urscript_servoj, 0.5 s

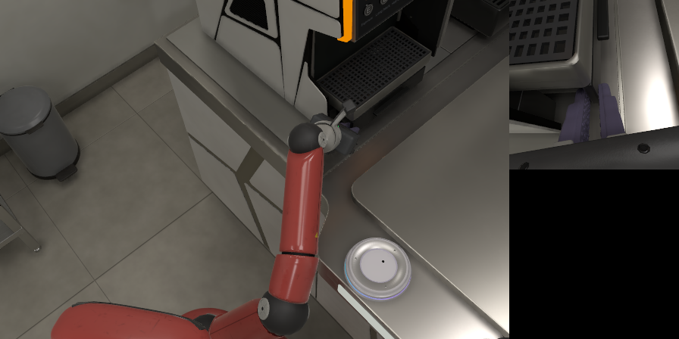R joints -30 -36 -68 80 -62 68 -147, 121 -549 953, 13 -75 -64, -99 -17 0, 12. Torso joints 192. Camera -399 69 2032, 46 -29 -84, -64 -76 -9
servoj([-0.5298, -0.6223, -1.1866, 1.3906, -1.0819, 1.1949, -2.5652])
rq_move(228)
set_torso([0.192])

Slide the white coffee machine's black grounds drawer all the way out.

servoj([-0.3867, -0.7355, -1.0968, 1.3869, -1.0867, 1.2271, -2.7118])
rq_move(254)
